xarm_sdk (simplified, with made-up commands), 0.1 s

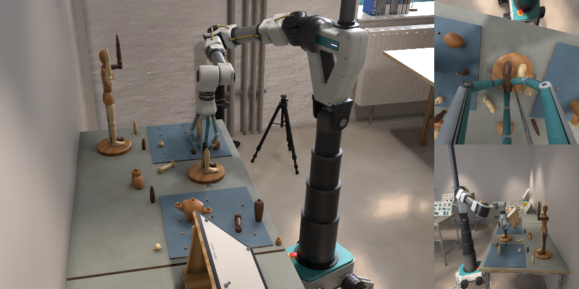R 425 -245 105, 7 2 -100, 64 77 6, 19, tips 0 -13 199, 13 9 199, -15 10 199. Base. Camera 1297 1287 1050, -46 -76 -47, -85 52 0
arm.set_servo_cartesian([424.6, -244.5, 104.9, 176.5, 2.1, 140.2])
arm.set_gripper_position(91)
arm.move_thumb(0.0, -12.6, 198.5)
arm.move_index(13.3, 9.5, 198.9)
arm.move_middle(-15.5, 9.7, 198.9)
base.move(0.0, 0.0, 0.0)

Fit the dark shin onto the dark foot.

arm.set_servo_cartesian([423.9, -244.9, 96.8, 176.5, 2.0, 140.2])
arm.set_gripper_position(20)
arm.move_thumb(0.0, -1.7, 195.3)
arm.move_index(-9.4, 0.9, 189.9)
arm.move_middle(6.6, -0.6, 189.9)
base.move(0.0, -0.2, 0.0)
